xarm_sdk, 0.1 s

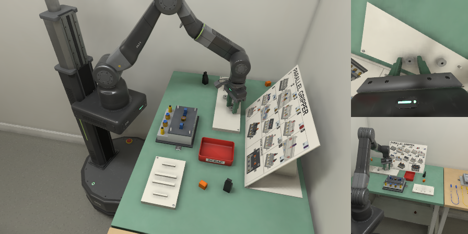R 616 149 34, 0 0 -100, -72 69 0, 42. Base. Camera 773 -735 774, -33 65 -68, 89 45 -1
arm.set_servo_cartesian([616.5, 148.6, 33.7, -179.8, 0.0, -133.8])
arm.set_gripper_position(322)
base.move(0.0, 0.0, 0.0)

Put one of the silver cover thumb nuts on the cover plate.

arm.set_servo_cartesian([616.3, 148.3, 33.9, -179.8, 0.2, -133.8])
arm.set_gripper_position(13)
